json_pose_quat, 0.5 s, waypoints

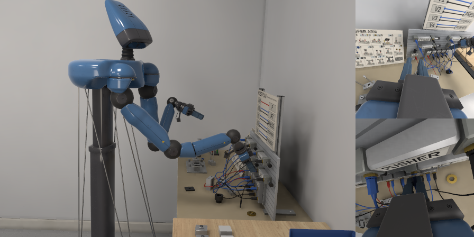R 717 47 207, 48 32 -82, 20 -95 -26, 13. L 373 468 398, 92 -13 -37, -13 -99 0, 19. Base. Camera 695 -1842 785, -20 96 -17, 98 21 3
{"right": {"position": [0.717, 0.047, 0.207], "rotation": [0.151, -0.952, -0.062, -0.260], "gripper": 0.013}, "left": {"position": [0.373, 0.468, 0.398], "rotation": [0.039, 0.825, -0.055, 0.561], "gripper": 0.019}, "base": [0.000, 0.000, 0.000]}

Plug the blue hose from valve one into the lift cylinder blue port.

{"right": {"position": [0.733, 0.049, 0.208], "rotation": [0.151, -0.950, -0.060, -0.268], "gripper": 0.000}, "left": {"position": [0.376, 0.468, 0.398], "rotation": [0.039, 0.826, -0.055, 0.560]}}
